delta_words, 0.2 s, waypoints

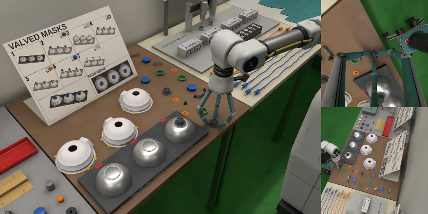R 189 700 712, 0 100 0, -27 0 -96, 35, tips 0 -24 199, 21 12 199, -20 11 199. Base. Camera 719, 0 67 74, 100 0 0

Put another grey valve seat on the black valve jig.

R down 3 away 1 tipaway 0 close 7t500504500i497498500m504498500 B500500500
